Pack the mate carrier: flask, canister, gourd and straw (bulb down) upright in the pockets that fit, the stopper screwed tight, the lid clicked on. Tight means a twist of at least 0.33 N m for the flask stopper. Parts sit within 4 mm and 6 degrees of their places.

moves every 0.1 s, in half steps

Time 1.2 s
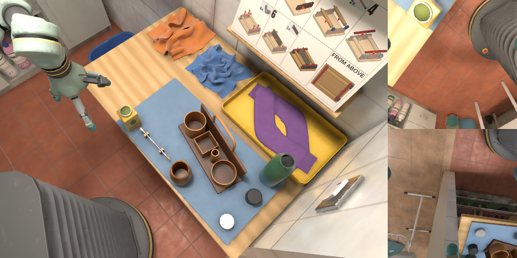C566 R498655173500600500464500593142t500418647i571541647m429541647e460614117 L423658334500600500536500407142t500582647i571459647m429459647e373619379

R498498500 L498498500
B502497500
B509490500
B518480500
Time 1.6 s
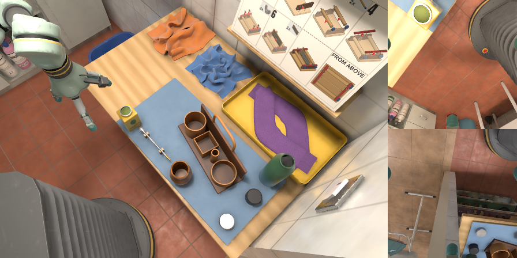C566 R498655173501600500464500593142t500418647i571541647m429541647e461614116 L424658334500600499536499407142t500582647i571459647m429459647e375619378

B527470500
B535461500
R508504492 B541454500
B544450500
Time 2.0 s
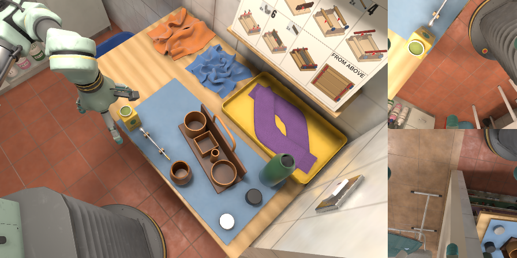C566 R520656162500600500464500593142t500418647i571541647m429541647e479614107 L446658323500600500536500407142t500582647i571459647m429459647e393619369

B544449500
B543451500
B540455499
B535461499
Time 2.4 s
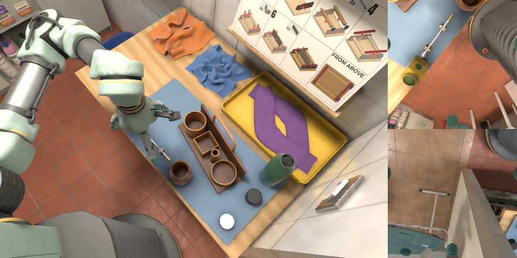C566 R543656149500600500464500593142t500418647i571541647m429541647e502614095 L469658311500600500536500407142t500582647i571459647m429459647e415618357

B528468500
B519478500
B510488500
hold
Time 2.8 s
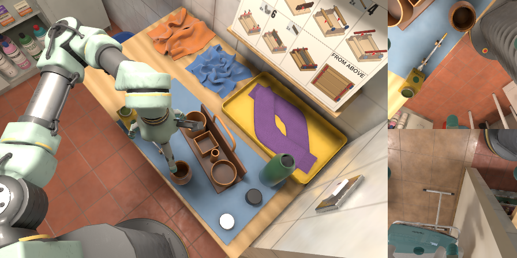C566 R553656144500600500464500593142t500418647i571541647m429541647e513614088 L479658306500600500536500407142t500582647i571459647m429459647e426618351

hold
hold
hold
hold
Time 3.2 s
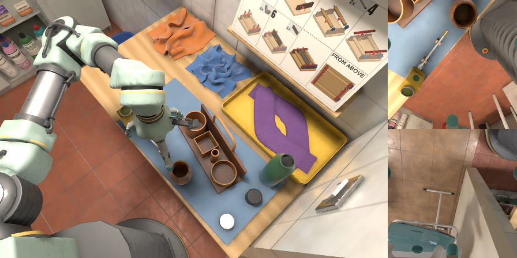C566 R551655145501600500464500593142t500418647i571541647m429541647e513614089 L477658307500600500536499407142t500582647i571459647m429459647e427619351

hold
hold
hold
hold
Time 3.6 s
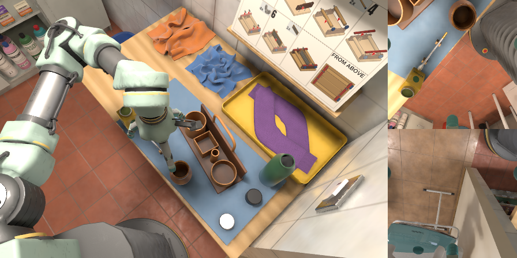C566 R552655145500600500464500593142t500418647i571541647m429541647e514614089 L478658306500600500536500407142t500582647i571459647m429459647e427619351

hold
hold
L508508492500496500500t500498500i498501500m502501500
L520518480500492500500t500494502i492505503m508505503
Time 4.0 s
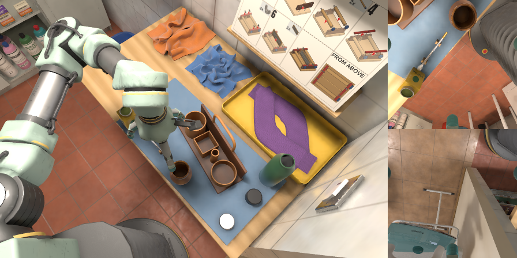C566 R552655145500600500464500593142t500418647i571541647m429541647e514614089 L478658306500600500537500407142t500581647i570460647m430460647e427619351

L540540460500486500500t500497500i497502500m503502500
L555558443500480500500t500492500i493504500m506504500
L573576427500472500500t500493501i497502501m503502501
L583584417500468500500t500487503i483510504m517510504
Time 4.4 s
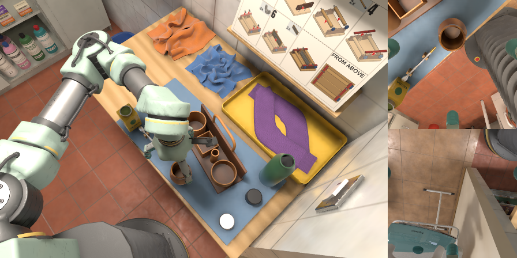C566 R552655145500600500464500593142t500418647i571541647m429541647e514614089 L487667298500600500547500412131t500573647i563464648m436464648e441625348

L589590413500466500500t500498499i497502499m503502499
L589592413500468498500t500494498i495502498m505502498
L587592413500468498500t500496498i499500497m501500497
L587592413500468498500t500493499i494503498m506503498e593564425
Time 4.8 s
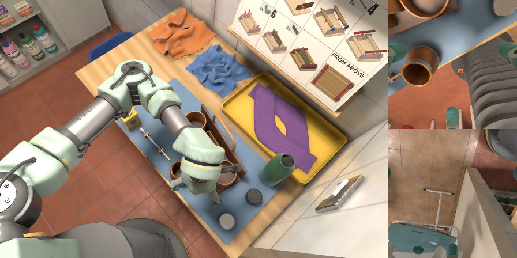C566 R552655145500600500464500593142t500418647i571541647m429541647e514614089 L504685280499600500565500424112t500564647i555468647m445468647e461638337

L587592413500466498500t500492499i492505499m508505499e589550421
L585594415500466498500t500491500i491505500m509505500e583538421
L579592421500470498500t500492500i490506500m510506500e573530423
L569586433500474498500t500494500i490506500m510506500e561532429
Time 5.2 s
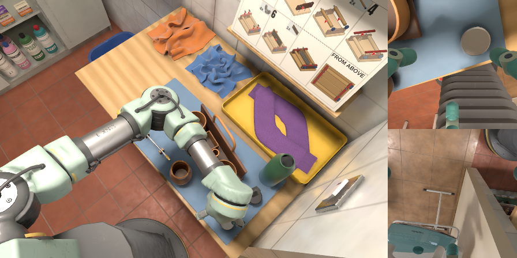C566 R552655144500600500464500593142t500418647i571541647m429541647e513614088 L519702265499600500579501438089t500554647i544474647m455474647e476646323

L551568453500482498500t500494500i496503500m504502500e539530446
L532550472500488496500t500494500i496503500m504502500e522530462
L512526488t500493500m503502500e506518482
L502510496i491505499m509505499
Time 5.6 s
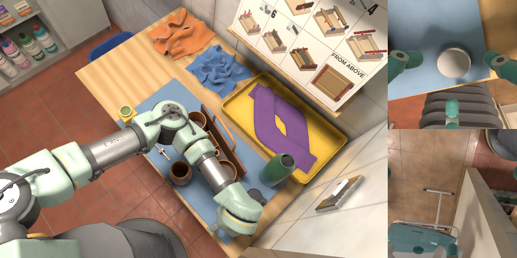C566 R552655145500600500464500593142t500418647i571541647m429541647e514614089 L525711260500600500583500444076t500547647i539478647m461477647e481650315

Lt500483497i476513494m524514494
L498498502t500495499i494503499m506503499
Lt500502500i506496501m494496501
hold
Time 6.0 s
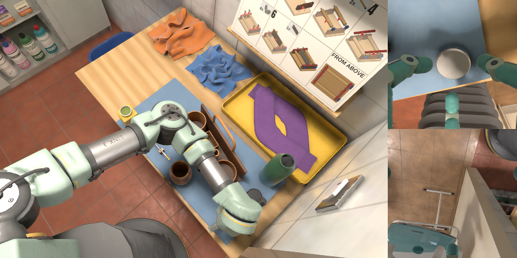C566 R552655145500600500464500593142t500418647i571541647m429541647e514614089 L525711260500600500583500444062t500541646i532481646m468481646e481651315

hold
L496496502
L496494502
Lm499500500
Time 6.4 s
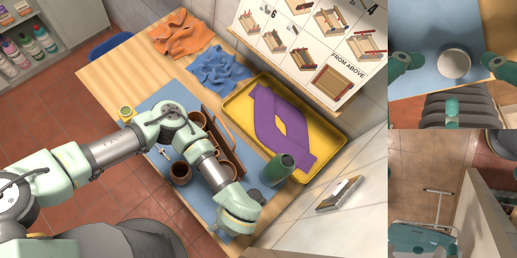C566 R552655145500600500464500593142t500418647i571541647m429541647e513614089 L525711260500600500583500444072t500544646i537478647m462478647e481651315

L496496502
hold
hold
L498512500e504502496
L498528498e504502494
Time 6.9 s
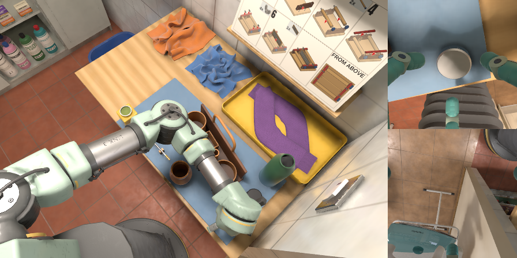C566 R552655145500600500464500593142t500418647i571541647m429541647e513614089 L525712260500600500583500444072t500544646i537478647m462478647e481650315

L498540498e502510492
L498540498498500500500t500496500i497502500m504502500
L498530500t500488500i490506500m510506500
Li490506500m510506500
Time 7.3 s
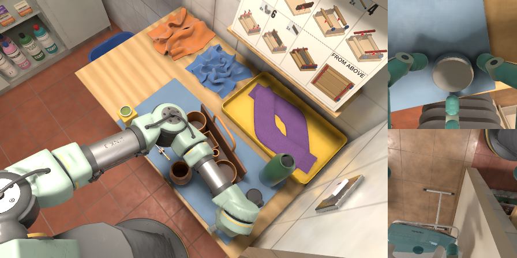C566 R552655145500600500464500593142t500418647i571541647m429541647e514614089 L525718260500600499583500444059t500537646i533481647m467481647e480653314

L498502500500500500500t500489500i490506500m510506500
L498498500t500498500i499501500m501501500
Lt500492498i490506497m510506497
Lt500482493i477513489m523513489
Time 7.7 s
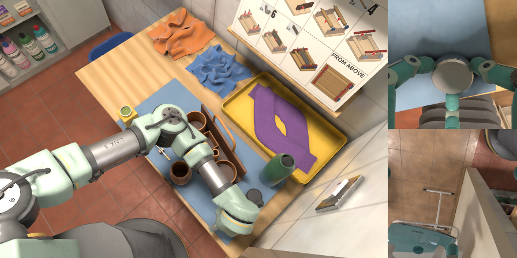C566 R552655145500600500464500593142t500418647i571541647m429541647e514614089 L525719260500600499583500444045t500531646i527485646m474485646e480653314

Lt500473488i466520480m534519480
L498494502t500473487i467519479m533519480
L496482502
L494466506i468519480m531518481
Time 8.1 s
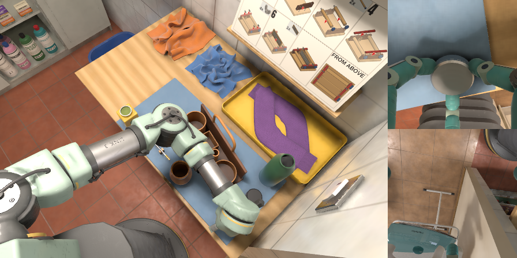C566 R552655145500600500464500593142t500418647i571541647m429541647e514614089 L525717260500600499583500444042t500529645i525485645m475486645e481653314

L480436516500498500500
L464414532
L437408557500496500500
L415418577500496500500
